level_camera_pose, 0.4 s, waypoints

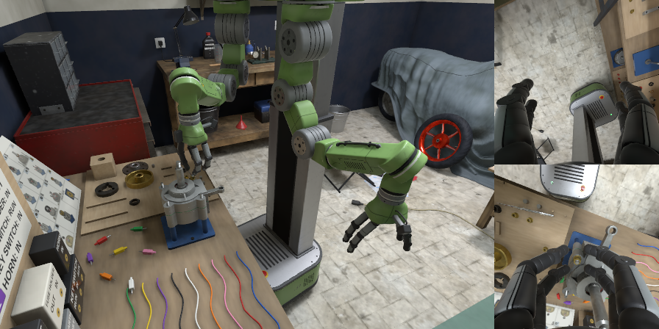R -164 465 748, 0 100 0, 70 0 -72, 22, tips 18 -19 147, 18 19 146, -18 19 147, -18 -19 147. L 340 575 535, 0 100 0, -100 0 -3, 126, tips 18 74 147, 18 -74 147, -18 -74 147, -18 74 147. Base. Camera 645, 0 52 85, 100 1 0
R459616437500600500570500428022t500500500i500500500m500500500r500500500 L585644384500600500400500497126t500500500i500500500m500500500r500500500 B500500500

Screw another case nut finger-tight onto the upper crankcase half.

R446619444501600500578500437022
